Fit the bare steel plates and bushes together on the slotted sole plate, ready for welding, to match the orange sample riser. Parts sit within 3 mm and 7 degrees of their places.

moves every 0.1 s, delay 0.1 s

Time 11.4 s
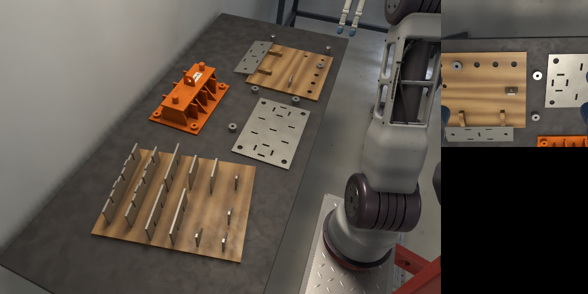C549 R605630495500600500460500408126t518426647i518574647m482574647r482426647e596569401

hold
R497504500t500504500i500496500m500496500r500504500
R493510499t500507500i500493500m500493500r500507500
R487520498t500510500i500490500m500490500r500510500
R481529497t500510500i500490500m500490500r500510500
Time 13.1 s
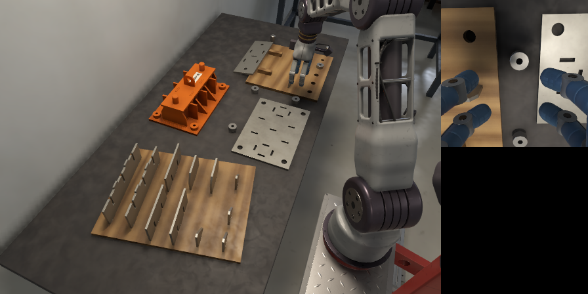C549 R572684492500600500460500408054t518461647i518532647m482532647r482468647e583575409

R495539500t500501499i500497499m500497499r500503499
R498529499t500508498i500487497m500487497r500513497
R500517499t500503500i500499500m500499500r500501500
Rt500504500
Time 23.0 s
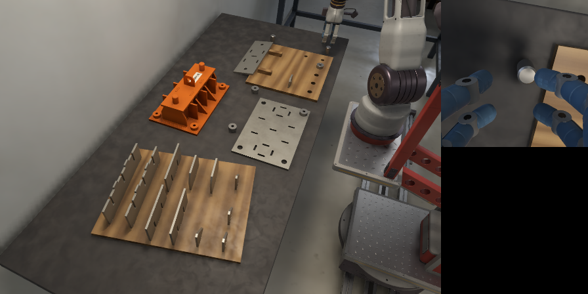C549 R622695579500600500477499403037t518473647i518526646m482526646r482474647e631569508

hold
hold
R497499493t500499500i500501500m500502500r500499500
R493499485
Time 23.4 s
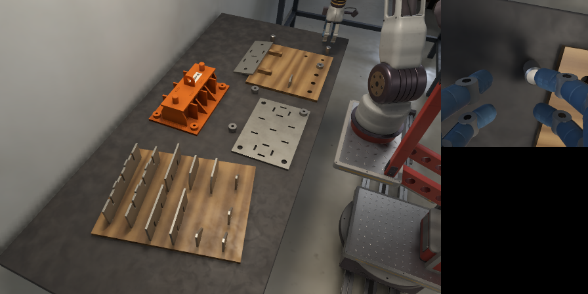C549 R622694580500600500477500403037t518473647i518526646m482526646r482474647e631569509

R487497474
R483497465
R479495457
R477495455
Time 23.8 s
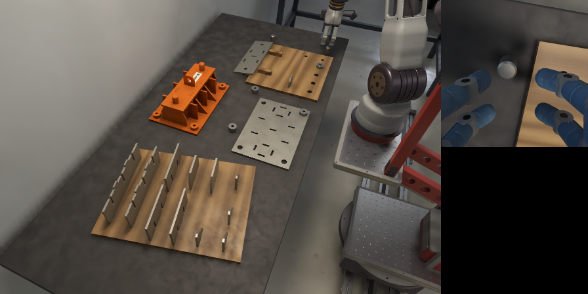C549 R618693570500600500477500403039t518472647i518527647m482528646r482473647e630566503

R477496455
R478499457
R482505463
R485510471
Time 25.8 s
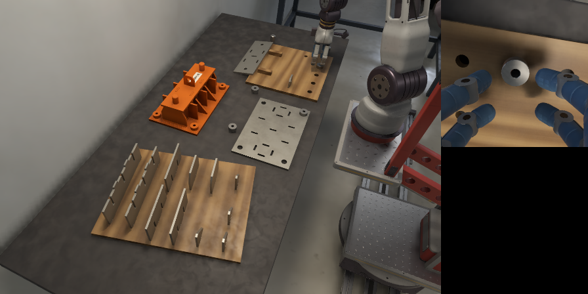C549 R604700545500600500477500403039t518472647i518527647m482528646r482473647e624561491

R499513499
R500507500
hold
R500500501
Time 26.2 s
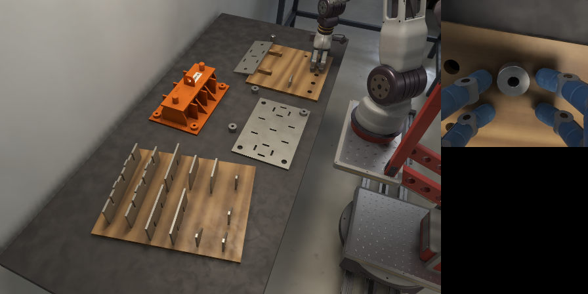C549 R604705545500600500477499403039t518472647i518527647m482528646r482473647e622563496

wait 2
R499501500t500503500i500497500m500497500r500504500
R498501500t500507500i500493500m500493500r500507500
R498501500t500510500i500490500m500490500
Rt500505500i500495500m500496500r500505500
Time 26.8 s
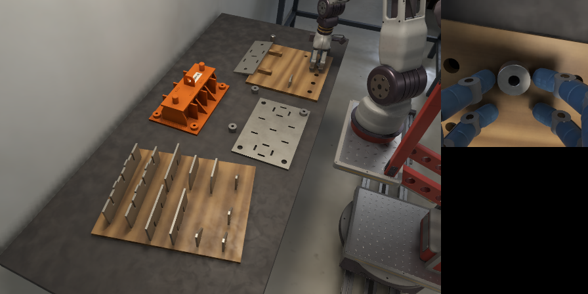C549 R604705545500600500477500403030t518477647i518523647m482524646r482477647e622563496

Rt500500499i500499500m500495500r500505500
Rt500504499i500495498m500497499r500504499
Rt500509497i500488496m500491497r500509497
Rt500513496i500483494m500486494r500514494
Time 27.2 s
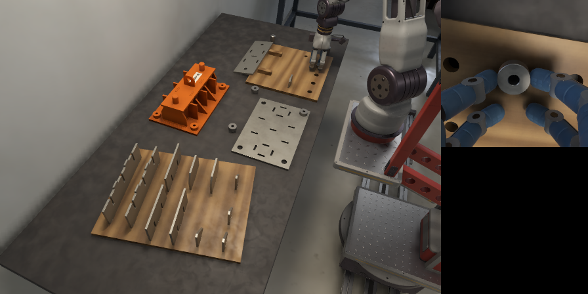C549 R604705545500600500477500403026t518479647i518521647m482518646r482483646e622563496

Ri500482494
Rt500513496i500481494m500492497r500508497
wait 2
Ri500482493
hold
R500499500
R500497500t500512496i500483494m500498500r500502500
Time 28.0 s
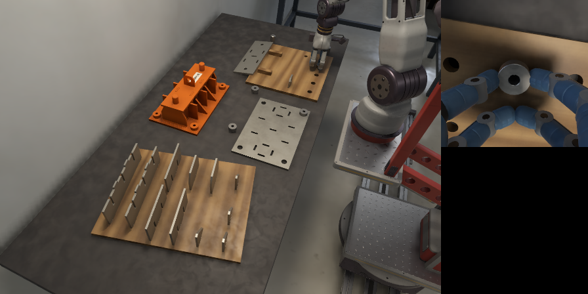C549 R604705545500600500477500403023t518481647i518520647m482507642r482494642e622563496

R500491499
R499483498500499500500
R493475492500497500500t500511496i500484494m500499499r500501499
R485471485500494500500i500485495m500500499r500500499
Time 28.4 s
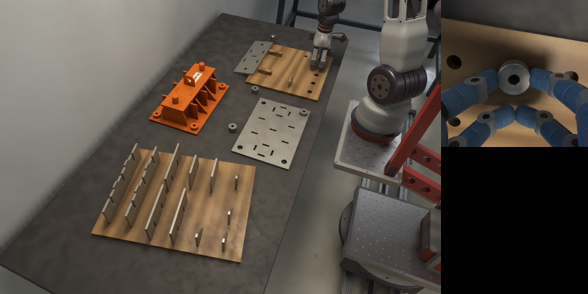C549 R603701544500600500477500403024t518480647i518520647m482507643r482493643e623562493

R475473475500490500500t500510497i500486495m500501500r500499500
R467479469500486500500
R461487464500484500500t500511496i500484494m500498500r500502499
R459493461499484500500
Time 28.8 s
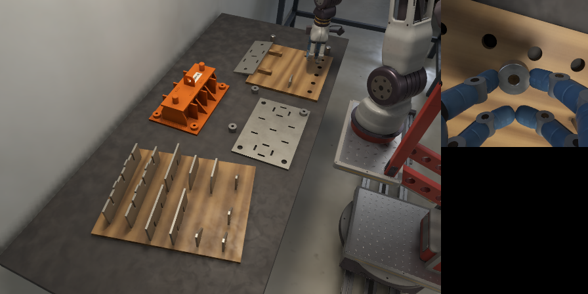C549 R594691536500600500490500401024t518480647i518520647m482508642r482492643e624557480

R458497459499484500500
R458498459499484500500i500485495r500501500
R458498459500484501500m500499500
R458498460499484501500
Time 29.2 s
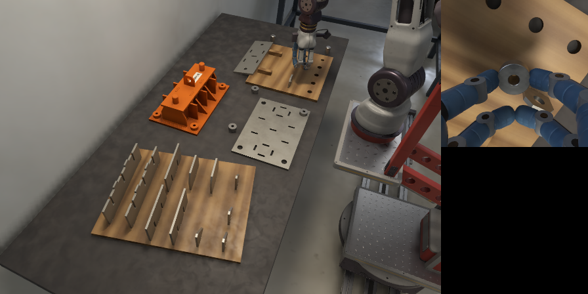C549 R578689520501600500512500401024t518480647i518520647m482507643r482493642e620556473

R459497460499484501500t500510496m500500499
R459498461499484500500i500486495r500499500
R460499461500484500500m500501500
R459502462499484500500t500511496i500485494m500499499r500501499
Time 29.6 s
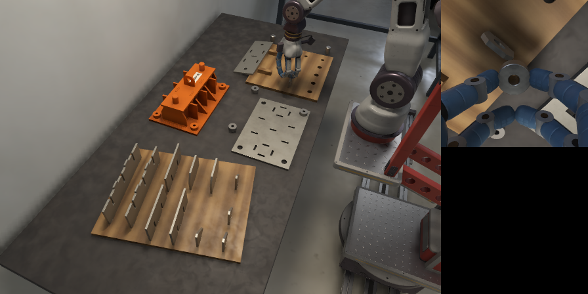C549 R562688504500600500533500406024t518480647i518520647m482507642r482493643e615556468

R460506463499484501500t500512495i500483493m500497499r500504498
R461513465499485501500t500513495i500482493
R469521471499488501500m500497499
R477527478499491500500
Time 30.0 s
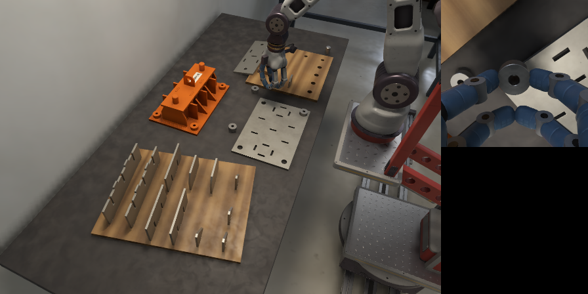C549 R546690489500600500553500415023t518481646i518520646m482507642r482493642e606559465

R487525488
R494520495500498501500
R499511500
hold
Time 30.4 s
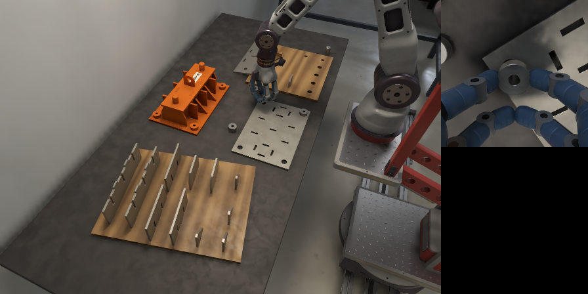C549 R539700483500600500560500420023t518481646i518520646m482507642r482493642e595563466

hold
hold
R499503501
R498507502
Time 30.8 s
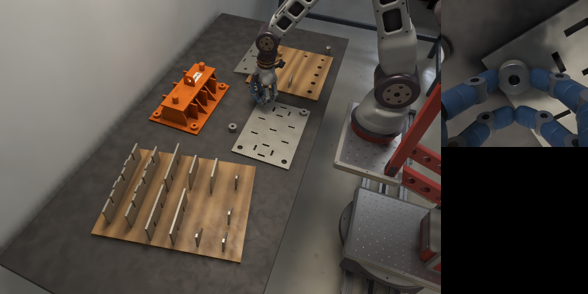C549 R539701483500600500560500420023t518481646i518520646m482507642r482493642e595563466

R497510502
R498509500
R498508500
R499507500
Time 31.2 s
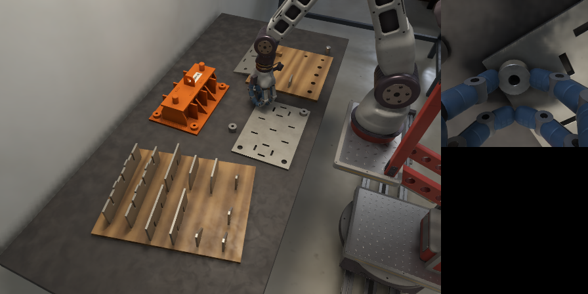C549 R538704484500600500560500420023t518481646i518520646m482507642r482493642e592565467

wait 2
Rt500509497i500486496
Rt500503499i500495499m500499500r500501500
R500501500t500499500i500500501m500501500r500499500
Ri500501500
R500500500t500499500m500501500r500499500
Rt500499500i500501500m500501500r500499500
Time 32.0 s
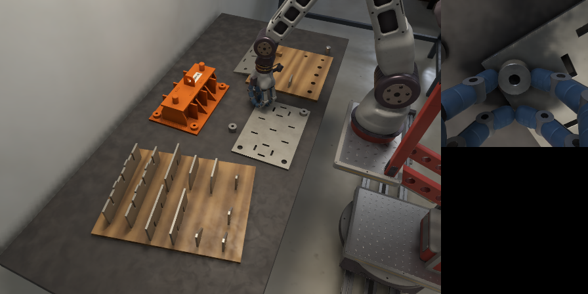C549 R538705484500600500560500420027t519479647i518522647m482508642r482492642e590565468

R501499500t500497500i500503500m500503500r500497500
R501496501t500494500i500507500m500511502r500489502
R500487501i500507500m500515503r500485503
R499478502i500504500m500514503r500486503
R498470506i500500499m500510503r500490503
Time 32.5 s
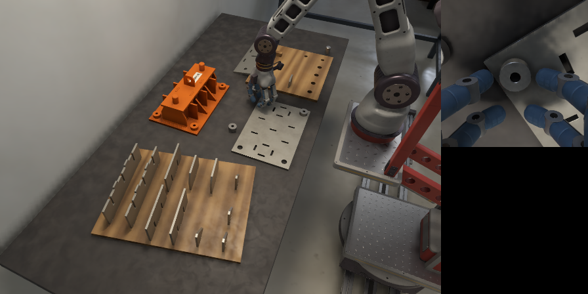C549 R538702484500600500560500420039t519473647i518528647m482519644r482481644e592565467

R495468513i500499500
R490477525m500503501r500497501
R486491535
R485506539m500501500
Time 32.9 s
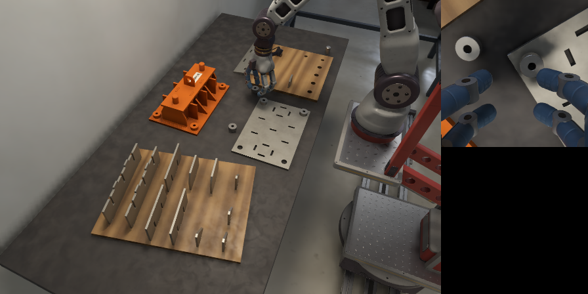C549 R536692491499600500560500420039t519473647i518528647m482526647r482474647e599561467

R487514534m500501500
R492519521
R496519509
R499513502
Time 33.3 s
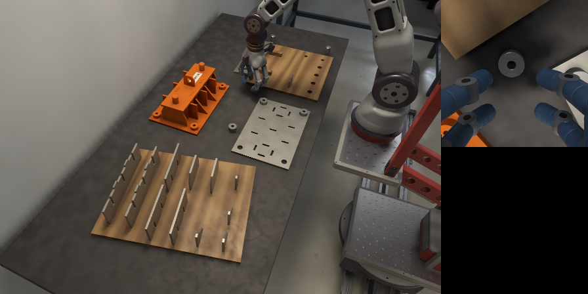C549 R531697502500600499560500420039t519473647i518528647m482527647r482473647e592566474

hold
hold
hold
R500506501
R500513501
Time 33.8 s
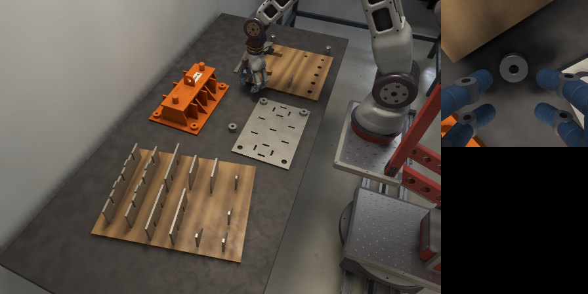C549 R531700503500600500560500420039t519473647i518528647m482527647r482473647e590567476

R501516501
R501513500
hold
hold
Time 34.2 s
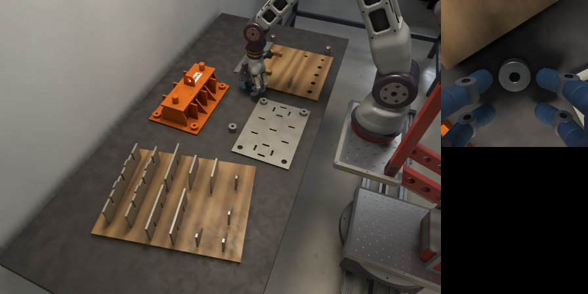C549 R531705503500600500560500420039t519473647i518528647m482527647r482473647e587570477

hold
hold
R500501500t500502500i500498500m500498500r500502500
R500502500t500505500i500495500m500495500r500505500
Rt500508500i500492500m500492500r500505500
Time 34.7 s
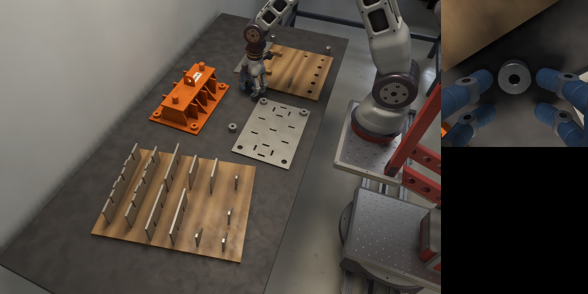C549 R531706503500600500560500420037t519474647i518527647m482527647r482474647e586570477

Rt500505500i500495500m500495500r500505500
Rt500505500i500495500m500495500r500505500
Rt499500500i500500499m500496500r500505500
Rt500503499i500495499m500496499r500504499
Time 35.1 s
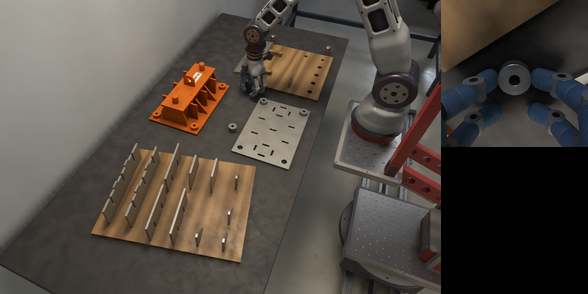C549 R531706503500600500560500420026t519480647i518522647m482520647r482480647e586570477

Rt500508497i500488496m500491496r500509496
Rt500512495i500482494m500486494r500513494
hold
Rt500513496i500482494m500492497r500508497
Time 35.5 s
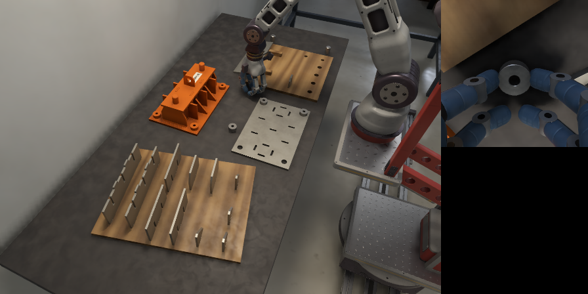C549 R531706503500600500560500420024t518481646i518520646m482508642r482491642e586570477

Rt500512496m500497499r500504499
hold
hold
R500499500
R500496500
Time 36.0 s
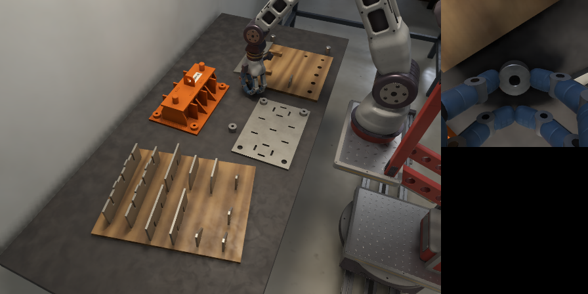C549 R531706503500600500560500420024t518481646i518520646m482506642r482493642e586570477

R500490499
R499484496500502500500
R496481484500506500500
R493481470500510499500
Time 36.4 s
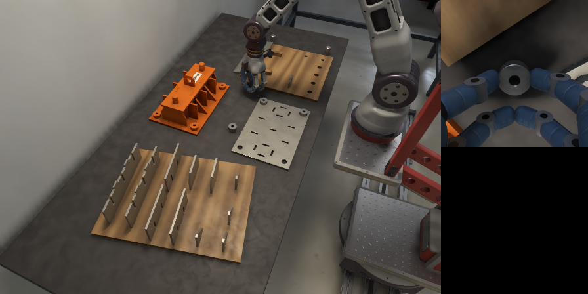C549 R531701502499600500558500419024t518481646i518520646m482506642r482493642e588568476

R490486456500514499500
R487491448500517500500
R485495445500519500500
R484496445499520500500
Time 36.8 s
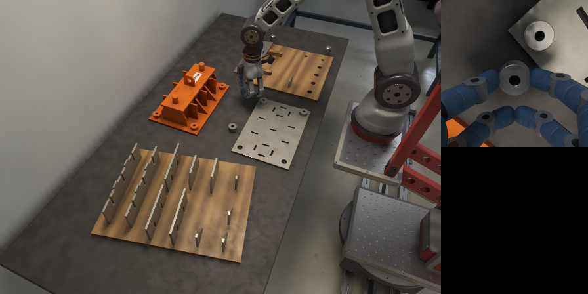C549 R527696484500600500541500409024t518481646i518520646m482506642r482493642e590566468

R484499446499520500500
R485500445499519500500
R485500445499519500500
R485499445499519500500
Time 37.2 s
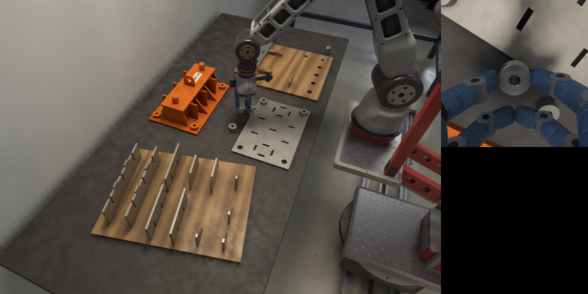C549 R521696462500600500515500401024t518481646i518520646m482506642r482493642e587566458

R485501446500519500500
R486504446500519500500
R488507450499517500500
R490509457499515501500
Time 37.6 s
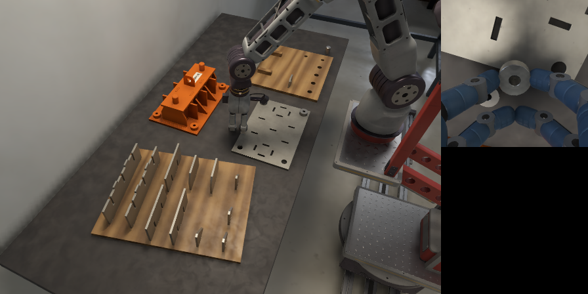C549 R515697441500600501489501401024t518481646i518520646m482506642r482493642e583568448

R493512472499510501500
R497513485
R499509496
R500503498500500500500
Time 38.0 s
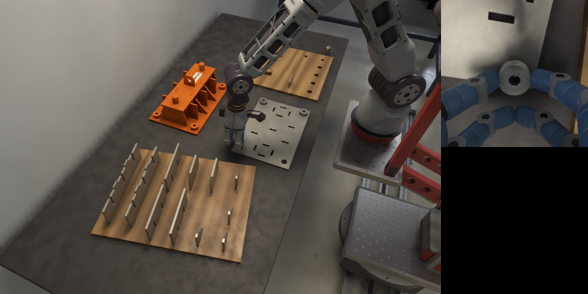C549 R513702430500600500477500403024t518481646i518520646m482506642r482493642e579572442

R500500500
hold
hold
R501502501
R501504502
